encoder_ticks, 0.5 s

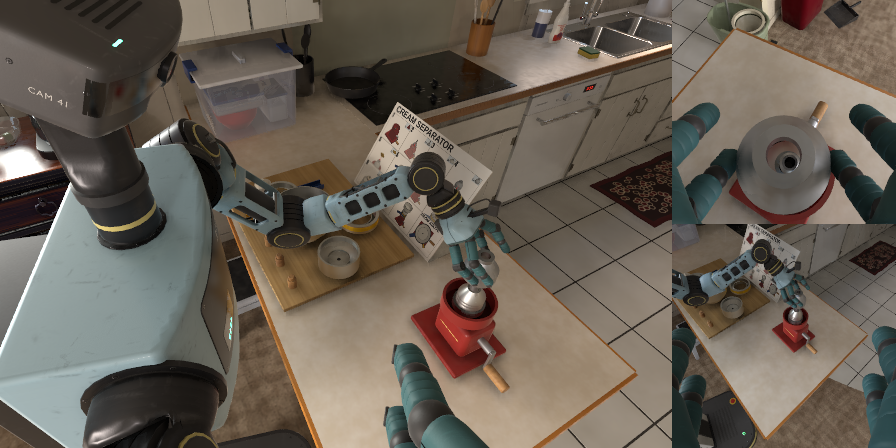R joints 25 86 40 107 -39 97 -107, 309 -298 660, 40 75 -53, 89 -45 4, 112, tips 19 -66 131, 19 66 131, -19 66 131, -19 -66 131. L joints 30 11 -14 97 40 -82 66, 597 95 261, 49 -51 -71, -73 -69 0, 84, tips 19 50 131, 19 -50 131, -19 -39 132, -19 39 132. Torso joints 899. Base. Camera 198 -347 864, 15 71 -69, 98 -21 0
2333,3024,2498,3269,1600,3147,836,112,19,-66,131,19,66,131,-19,66,131,-19,-66,131,2386,2178,1889,3151,2503,1117,2798,84,19,50,131,19,-50,131,-19,-39,132,-19,39,132,899,0,0,2048

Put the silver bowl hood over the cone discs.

2332,3025,2497,3269,1600,3146,835,112,19,-66,131,19,66,131,-19,66,131,-19,-66,131,2329,2174,1877,3116,2491,1198,2757,84,19,50,131,19,-50,131,-19,-25,131,-19,24,131,899,0,0,2048
